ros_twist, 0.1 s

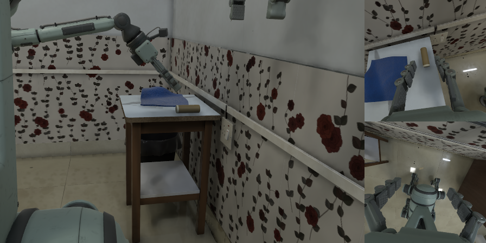R 479 54 776, 0 0 -100, 0 -100 0, 116. L 475 570 583, 67 -1 -75, -1 -100 0, 52. Camera 246 -413 761, 25 92 -29, 97 -25 5

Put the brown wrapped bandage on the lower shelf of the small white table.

right_twist: {linear: {x: 0.000, y: 0.000, z: 0.000}, angular: {x: 0.00, y: 0.00, z: 0.00}}
right_gripper: {position: 0.116}
left_twist: {linear: {x: -0.002, y: 0.009, z: -0.025}, angular: {x: -0.06, y: -0.10, z: -0.08}}
left_gripper: {position: 0.052}
